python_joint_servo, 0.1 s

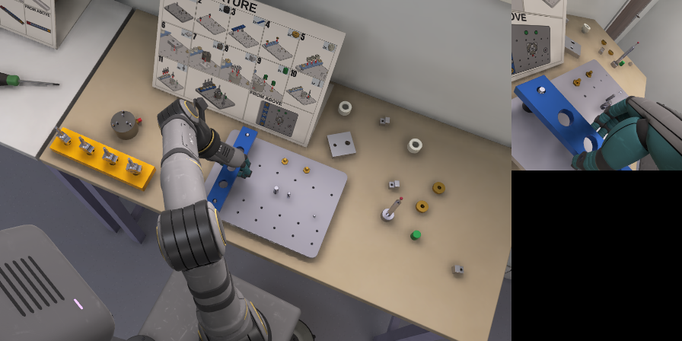R joints -54 22 -15 104 -24 75 136, 383 173 62, 3 5 -100, 9 -100 -5, 32, tips 15 16 106, 18 61 105, 4 60 105. Torso joints 505. Base. Camera 9 -63 1126, 34 16 -93, 44 -90 1
arm.servo_j([-0.951, 0.381, -0.254, 1.822, -0.415, 1.316, 2.375])
arm.gripper.move(0.032)
arm.move_thumb(0.015, 0.016, 0.106)
arm.move_index(0.018, 0.061, 0.105)
arm.move_middle(0.004, 0.060, 0.105)
torso.move(0.505)
base.move(0.000, 0.000, 0.000)

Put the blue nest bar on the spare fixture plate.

arm.servo_j([-0.949, 0.396, -0.252, 1.828, -0.414, 1.297, 2.383])
arm.gripper.move(0.017)
arm.move_thumb(0.015, 0.038, 0.102)
arm.move_index(0.017, 0.050, 0.103)
arm.move_middle(0.004, 0.050, 0.101)
